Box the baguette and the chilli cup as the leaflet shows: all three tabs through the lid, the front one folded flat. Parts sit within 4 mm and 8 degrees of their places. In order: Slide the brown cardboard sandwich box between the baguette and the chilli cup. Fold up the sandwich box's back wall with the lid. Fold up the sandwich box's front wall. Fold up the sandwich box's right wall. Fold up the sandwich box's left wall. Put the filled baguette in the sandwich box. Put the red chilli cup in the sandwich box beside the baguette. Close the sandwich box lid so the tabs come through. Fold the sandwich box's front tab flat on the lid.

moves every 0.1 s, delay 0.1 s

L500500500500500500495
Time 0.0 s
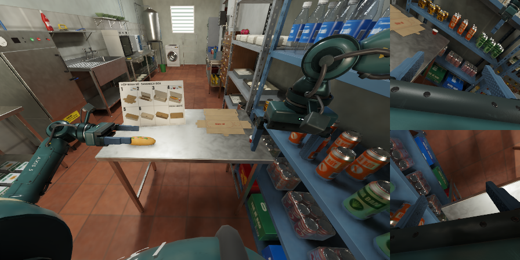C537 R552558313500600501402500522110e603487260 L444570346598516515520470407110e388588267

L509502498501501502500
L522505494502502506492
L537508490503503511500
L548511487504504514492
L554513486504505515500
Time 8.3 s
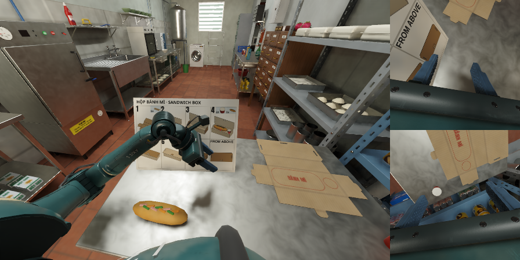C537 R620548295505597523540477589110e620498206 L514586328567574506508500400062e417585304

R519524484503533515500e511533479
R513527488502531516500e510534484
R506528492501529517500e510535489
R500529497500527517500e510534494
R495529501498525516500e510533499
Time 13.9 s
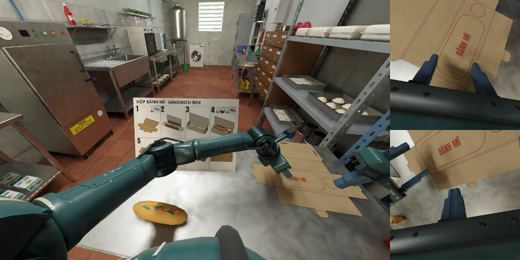C537 R603585306472594517589532469000e633537223 L584602332567574505507500400062e474566314

L500514505
L501527509
L501529507
L501521502
L500515501
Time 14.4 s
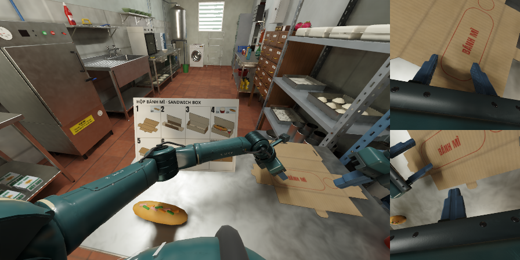C537 R603585306472594517589532469000e633537223 L584612335567574505507500400062e475570311

L499512500
L499510500
L498511499
L492511494
L484511488
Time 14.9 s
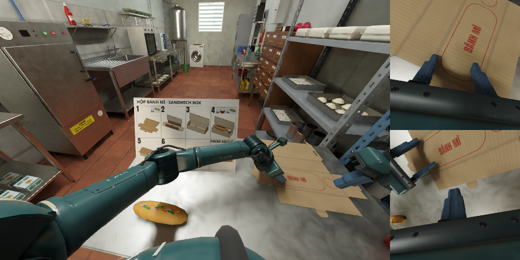C537 R603585307472594517589532469000e633537223 L585613335568573506507501400062e474571312

L475511480
R500500500 L470511476
L469511473
L469511472499500503500
L469511472
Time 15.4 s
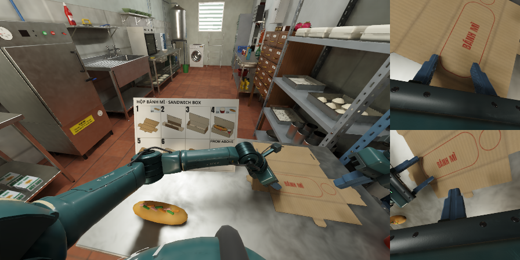C537 R603585306472594517589532469000e633537223 L573613324569572506508501400062e459576314

L469511471
L470511470
L470511469
L471511469
R499500502 L472511469
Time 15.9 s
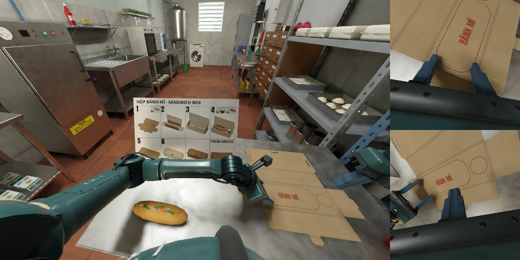C537 R603585306472594517589532469000e633537223 L560613311569572506508500400062e446581313

R492502510e500497511 L472511468
R484504520e500497522 L472511467e489503495
R476506530e498498535 L473511467e483510493
R471506537 L474511468
R468506540 L478511473
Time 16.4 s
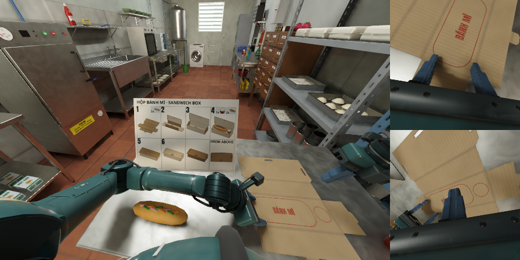C537 R595587315472594517589532469000e632536237 L548613296569572506508500400062e436586309

R468508540 L483511479
R468509540 L489511487
R468509540 L494510493
R468510539 L496502496
R468511539501500500500 L495492498
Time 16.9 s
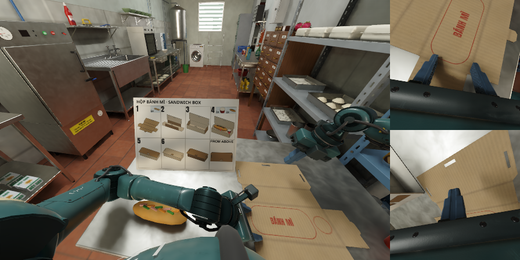C537 R577592338472594516589532469000e624538261 L542613289568573506508500400062e434587308

R469513539 L489485506
R470515537 L483481515
R477516528e478504528 L476486520
R485515519 L476491520
R494509509 L485496513
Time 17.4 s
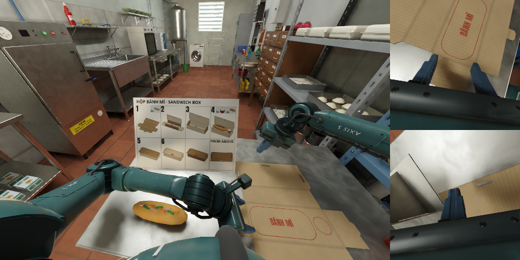C537 R564598353472594516589532469000e612541277 L534606295567574505508500400062e425580311

hold
R500501500 L500500500
hold
hold
hold
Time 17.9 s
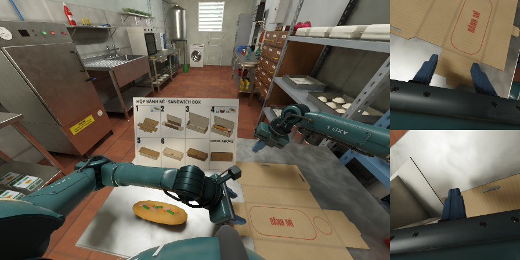C537 R563599355472594517589532469000e611541278 L532605297567574505508500400062e423579311

R489512500500495500500 L499507496500495500500
R478523501500490500500 L497514493500491500500
R481527500500492500500 L498517494500493500500e500511490
R493522500 L499516498
R500518498 L500516500
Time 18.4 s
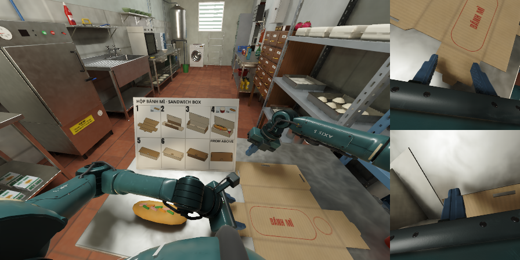C537 R556609355470594514592532477000e608546281 L531611295566574511516500401062e423584307

R500515497 L500516500
R500508496 L499515500
R500504495 L499520500
R500500496 L499521500499499503500
R501498498
